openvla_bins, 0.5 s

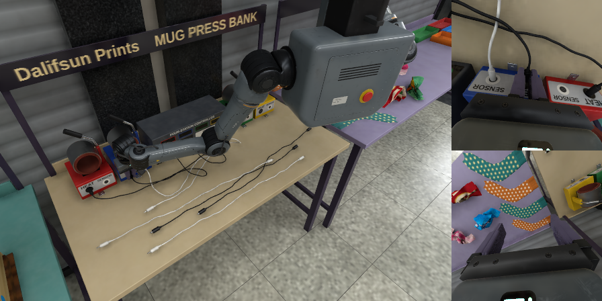R 550 -648 1381, 0 75 66, -95 19 -22, 94. L -406 104 1210, -16 59 79, -79 40 -46, 13. Base. Camera 1730, 0 -75 -66

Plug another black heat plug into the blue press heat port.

128 128 128 128 128 128 255 126 126 130 128 129 127 1 128 128 128
